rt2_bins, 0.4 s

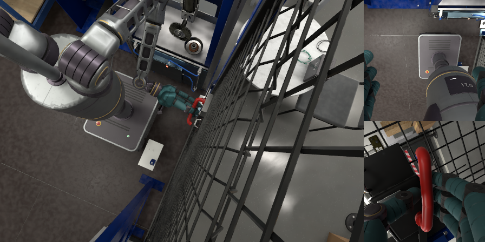R 129 -610 382, -4 -96 -29, 41 25 -88, 10, tips 0 -20 232, 37 17 235, 0 18 235, -37 18 235. L 355 189 706, 0 0 -100, 0 -100 0, 202, tips 0 120 232, 37 -117 235, 0 -117 235, -37 -117 235. Camera -96 -615 1538, 12 4 -99, 39 -92 1

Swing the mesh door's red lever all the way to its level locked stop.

0 124 128 149 115 198 121 243 128 128 128 128 128 128 128 128 128 128 128 128 128 128 128 128 128 128 0 128 128 128 128 128 128 128 128 128 128 128 128
